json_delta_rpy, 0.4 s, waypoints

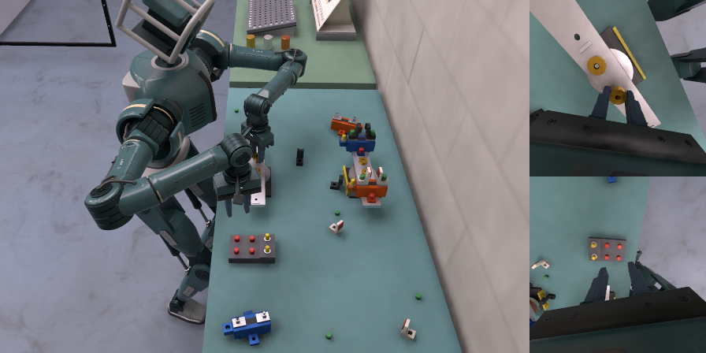R 338 -341 224, -1 0 -100, -85 -53 1, 36. L 299 5 98, 0 0 -100, -83 56 0, 26. Base. Camera 581 -1073 1110, -16 69 -70, 97 24 2

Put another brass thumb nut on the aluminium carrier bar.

{"right": {"position": {"x": 0.1, "y": 0.0, "z": 0.0}}, "left": {"position": {"x": -0.1, "y": -0.5, "z": -9.1}, "grip": 0.00}, "base": {"forward": 0.0, "left": -0.2, "turn_left": 0.0}}
